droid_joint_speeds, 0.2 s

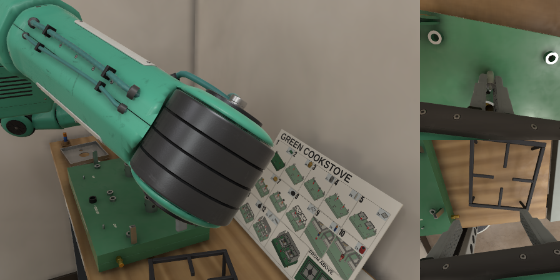R joints 58 75 -95 144 -126 77 -106, 292 -293 252, 0 0 -100, 0 -100 0, 90. L joints -1 19 -25 111 17 -102 27, 405 196 93, 0 0 -100, -5 -100 0, 11. Torso joints 887. Base. Camera 32 -901 717, 45 79 -42, 87 -48 3

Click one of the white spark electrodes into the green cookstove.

[0.00, 0.00, 0.00, 0.00, 0.00, 0.00, 0.00, 0.18, -0.02, 0.01, 0.01, 0.03, 0.00, 0.03, 0.00, 0.73, 0.000, 0.000, 0.000, 0.00]
